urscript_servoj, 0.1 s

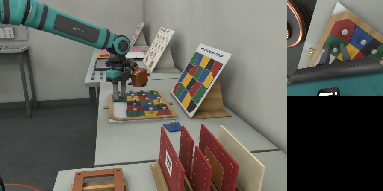R joints -46 0 111 0 68 76, 458 418 29, 0 0 -100, 49 87 0, 32. Camera 744 -624 383, -16 94 -31, 99 17 -1
servoj([-0.8110, 0.0025, 1.9449, -0.0006, 1.1867, 1.3222])
rq_move(181)

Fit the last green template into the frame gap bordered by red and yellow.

servoj([-0.8104, 0.0036, 1.9443, -0.0002, 1.1870, 1.3215])
rq_move(180)
